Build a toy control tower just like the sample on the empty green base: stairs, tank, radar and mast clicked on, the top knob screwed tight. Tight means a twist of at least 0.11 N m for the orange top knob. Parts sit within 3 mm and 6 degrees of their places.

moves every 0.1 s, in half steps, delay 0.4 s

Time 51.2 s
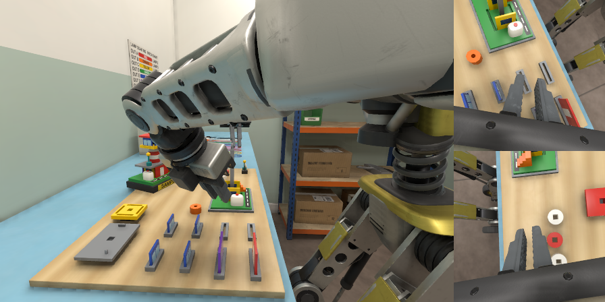C513 R508540439504587450400500491010e568486502 L497545344534579551583500445017e527490268

L501520460500466500500
L501520474500478500500
L500514488
L500508498500498498500
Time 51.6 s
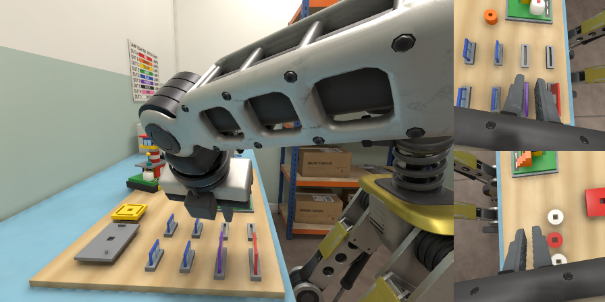C513 R508540439504587450400500491010e568486502 L497547330511579560598500481017e545489255

hold
L500500500500500500500
hold
hold
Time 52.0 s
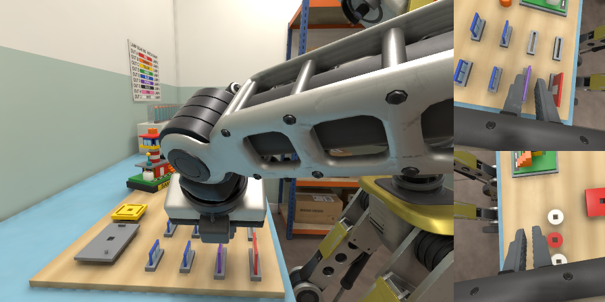C513 R508540439504587450400500491010e568486502 L497551326503579561600500494017e552489251

L498502500
L498506500
L500512500
L500518498
L500520498
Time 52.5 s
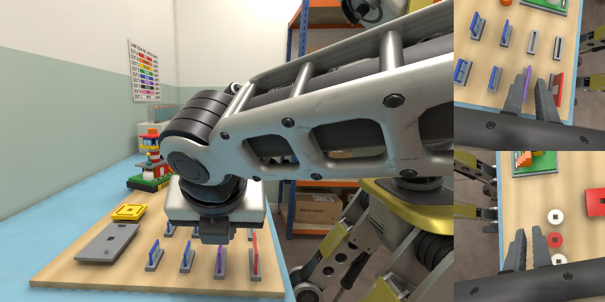C513 R508540439504587450400500491010e568486502 L497551326503579561600500494017e552489251

L500518500
L500512500
L498508498
hold
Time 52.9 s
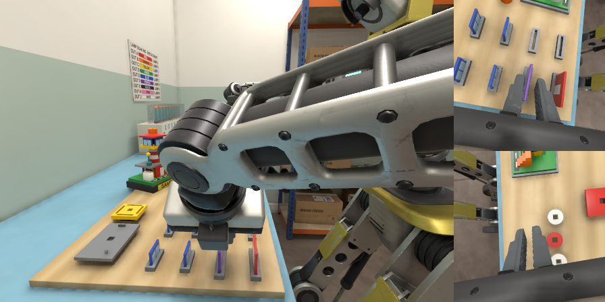C513 R508540439504587450400500491010e568486502 L497553325503579561600500494017e552490252

L500502500
L500500500500500500483
hold
hold
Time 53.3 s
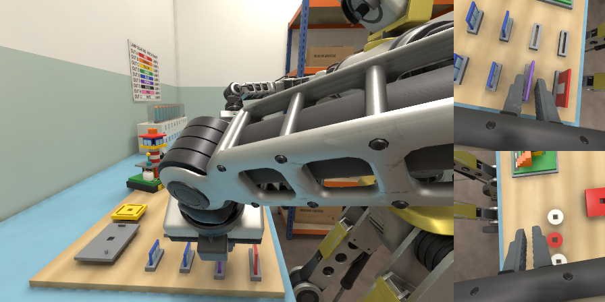C513 R508540439504587450400500491010e568486502 L497556325504579561600500494017e551490252

hold
hold
L500498500
L500496500
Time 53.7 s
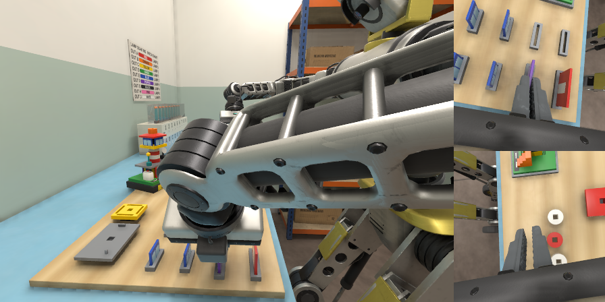C513 R508540439504587450400500491010e568486502 L497556325504579561600500494003e551490252

L500490500
L498484502
L489476509
L481470523
L471466542
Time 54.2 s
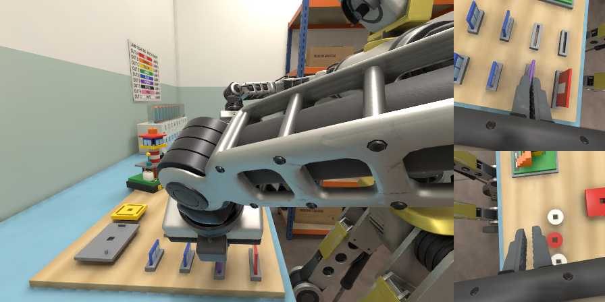C513 R508540439504587450400500491010e568486502 L497556325504579561600500494003e551490252

L465464559e447490527
L465464575e440486534
L470466584
L479478591
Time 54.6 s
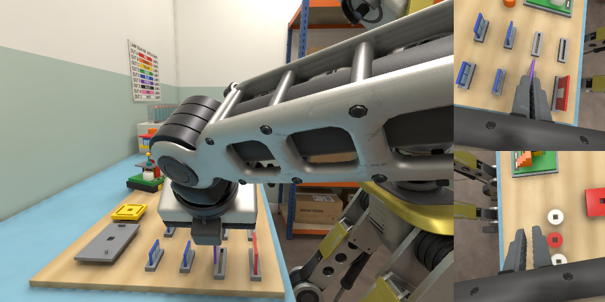C513 R508540439504587450400500491010e568486502 L495551328504579561600500494003e549490253

L486488597
L497496599502500502500
L504502598
L514510597e451492557
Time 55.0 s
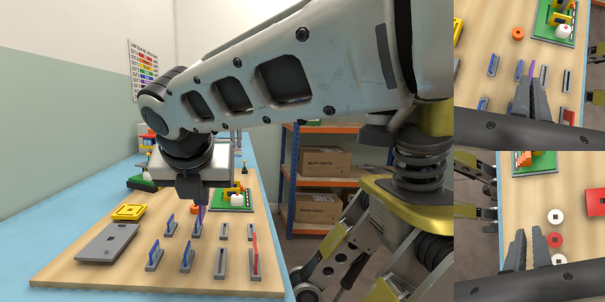C513 R508540439504587451400500491010e568487502 L487543343504579561600500494003e536487260

Re500502498 L520516592e455494558
L529526583
L537536570
L535538550
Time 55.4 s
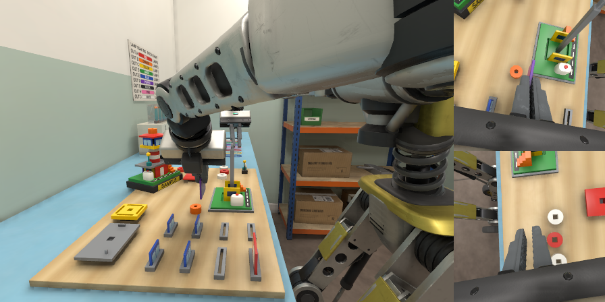C513 R508540439504587451400500491010e568487502 L486542365504579561600500494003e524487272

L526532531
L516522514
L506512503
L502506500
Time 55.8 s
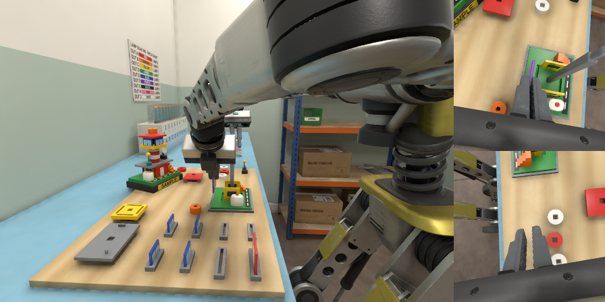C513 R508540439504587451400500491010e568487502 L493548384503579561600500494003e515488284

hold
hold
hold
L499500496
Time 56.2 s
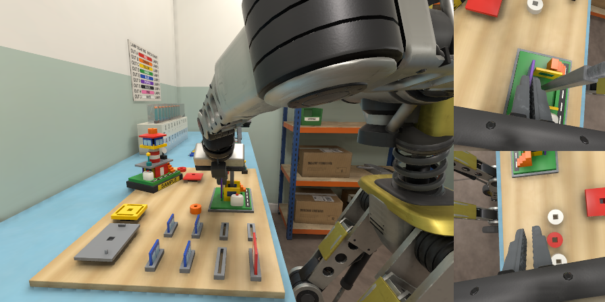C513 R508540439504587450400500491010e568487502 L496553388503579562600500494003e514489287

L499498492
L499498492
L499498492
L499498494498498500500
L499498496
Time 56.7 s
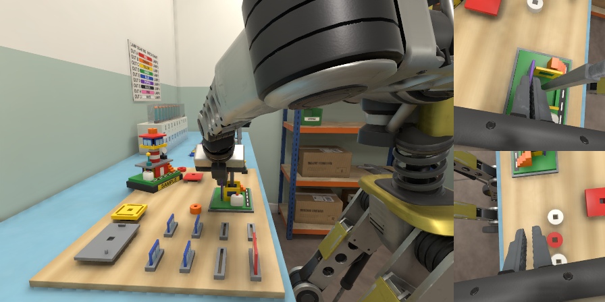C513 R508540439504587450400500491010e568487502 L496553388503579562600500494003e514490287

L500500498500500500500
hold
hold
hold
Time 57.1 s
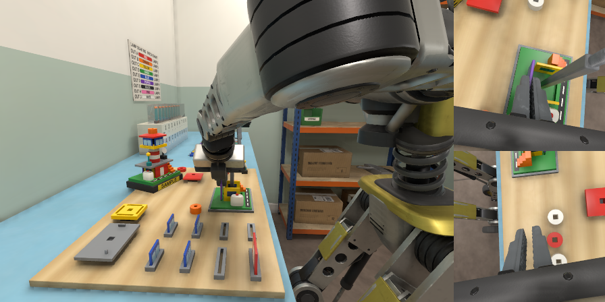C513 R508540439504587450400500491010e568487502 L496553386503579561600500495003e515489286

hold
L502500502
hold
L500502502
L500504502
L502506502
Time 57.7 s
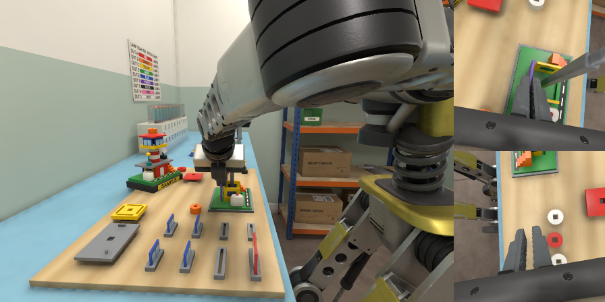C513 R508540439504587450400500491010e568487502 L496553386503579561600500495003e515489286

L502506500
L500508500
L498508500
L498512498
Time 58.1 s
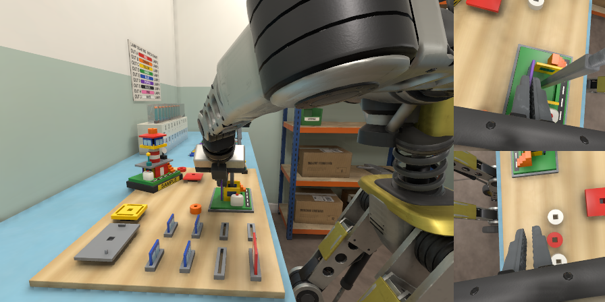C513 R508540439504587450400500491010e568487502 L496554386503579561600501495003e514489286

hold
L500504498
hold
hold
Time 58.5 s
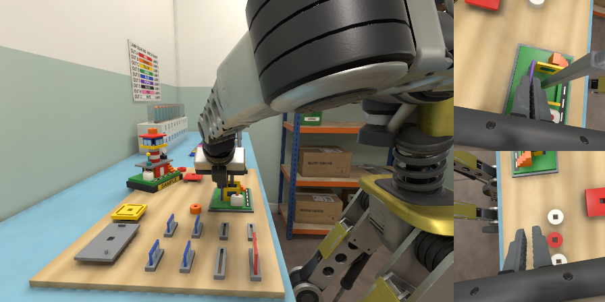C513 R508540439504587450400500491010e568487502 L496555386503579562600500495003e514490286

L500502498498500500514
L500502498498500500505
L499498496
L499492496
L501486492500500500504
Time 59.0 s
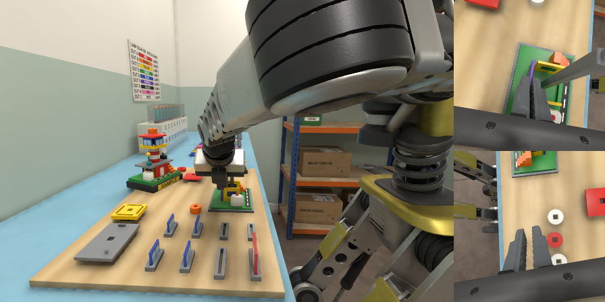C513 R508540439504587450400500491010e568487502 L496556386503579562600501495003e514491286

L500480488
L501476478
L502474467
L508472453
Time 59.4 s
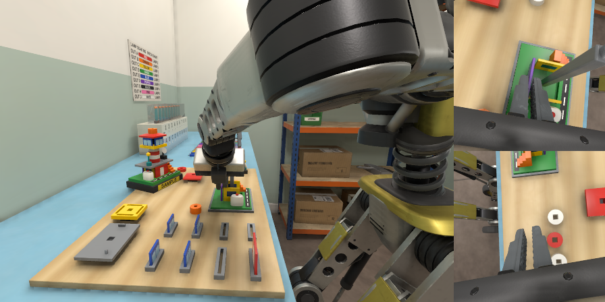C513 R508540439504587450400500491010e568487502 L496555385503579561600501495006e515490286

L514472436e541482440
L518478421e552486435
L519486415e562496432
L521492413500502498508e568500433
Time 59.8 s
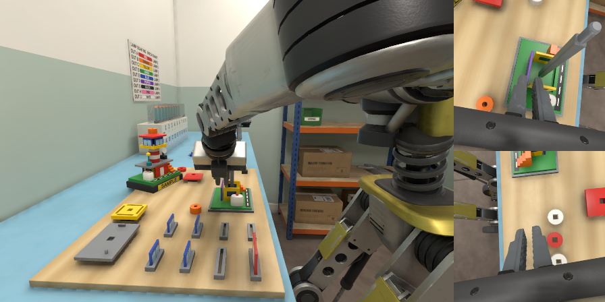C513 R508540439504587450400500491010e568487502 L497550379503579561600501495009e517488281

L525496410e575502438
L527500408500500500500e583502441
L528504406
L527510408
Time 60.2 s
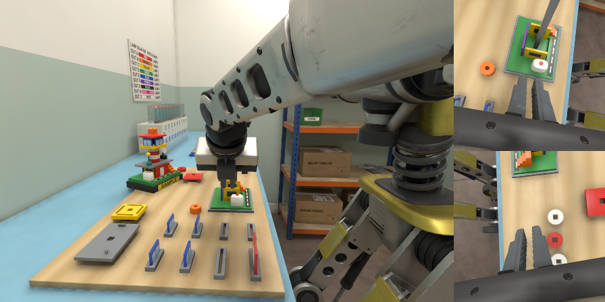C513 R508540439504587450400500491010e568487502 L501545362503579561600501495009e529486267

L525516412
L521520425
L515524442
L509522463
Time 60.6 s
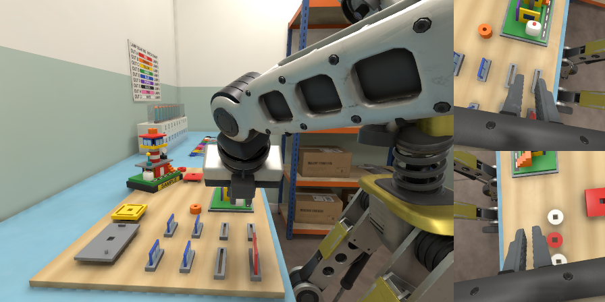C513 R508540439504587450400500491010e568487502 L507545341502579561600501495017e547486254

L504514481
L499508494
hold
hold
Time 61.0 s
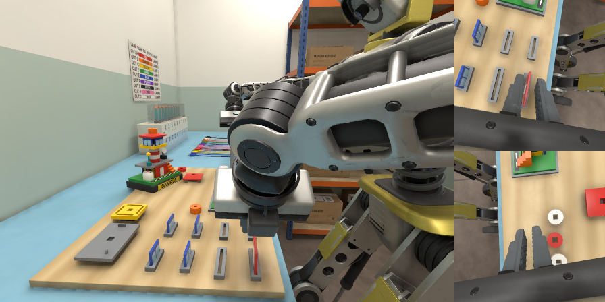C513 R508540439504587450400500491010e568487502 L511550326503579561600501495017e562487248

hold
L500504500
L498508500
L498516500
L500520500
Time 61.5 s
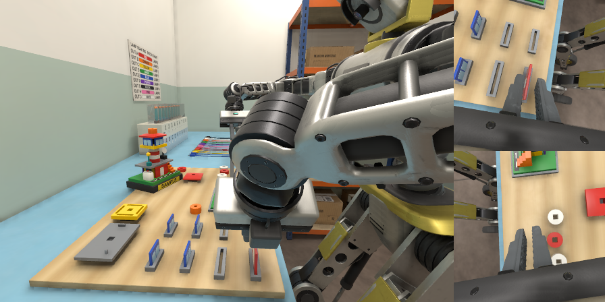C513 R508540439504587450400500491010e568487502 L511551324503579561600500495017e563487248

L500516500
L500512500
hold
hold
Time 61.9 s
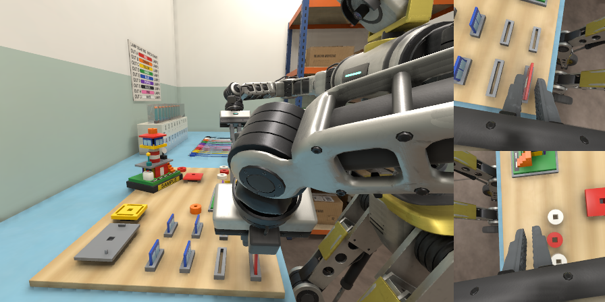C513 R508540439504587450400500491010e568487502 L511554325503579561600500495017e563488248

L500500500500500500483
hold
hold
hold
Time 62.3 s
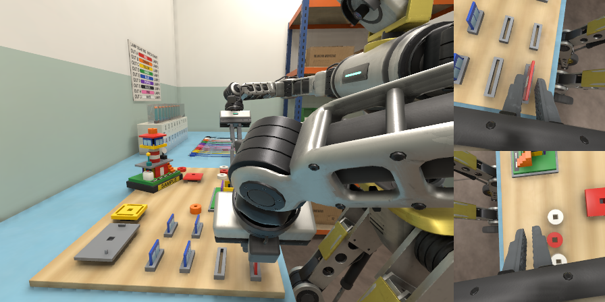C513 R508540439504587450400500491010e568487502 L511556325503579561600500495017e562488248

hold
L500498500
L500494498
L500488500
L498480502
L497468510
L499454522
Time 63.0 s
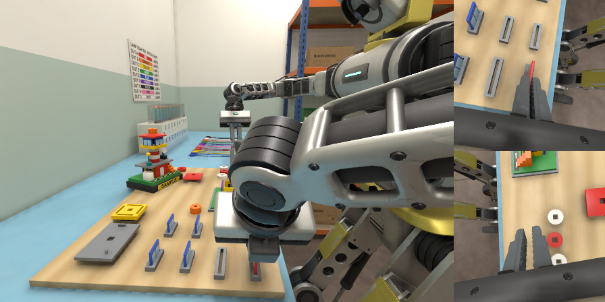C513 R508540439504587450400500491010e568487502 L511556325503579561600500495003e562488248

L499444542
L498440563
L498446579
Re500500502 L497456589e429482527
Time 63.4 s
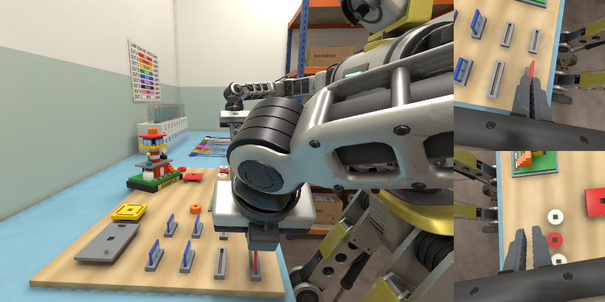C513 R508540439504587450400500491010e568487502 L510551325503579561600500495003e562488248

L498470597e418482537
L499484603502500500500e413486547
L501498605e412488556
L501510601e416490565
